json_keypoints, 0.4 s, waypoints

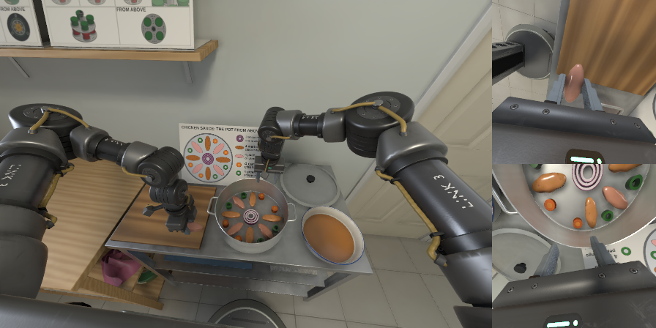R 591 -31 137, 6 0 -100, -2 100 0, 60. L 376 241 102, 0 0 -100, 100 6 0, 32. Base. Camera 131 10 670, 71 7 -70, 10 -99 0
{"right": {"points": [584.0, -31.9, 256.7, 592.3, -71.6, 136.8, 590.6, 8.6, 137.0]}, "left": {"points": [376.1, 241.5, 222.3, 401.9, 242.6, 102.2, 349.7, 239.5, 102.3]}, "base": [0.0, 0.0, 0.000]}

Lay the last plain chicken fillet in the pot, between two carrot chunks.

{"right": {"points": [622.7, -123.9, 259.5, 637.8, -163.8, 140.4, 636.5, -83.6, 140.4]}, "left": {"points": [422.3, 163.7, 252.1, 443.4, 169.9, 132.0, 400.6, 157.6, 132.1]}}
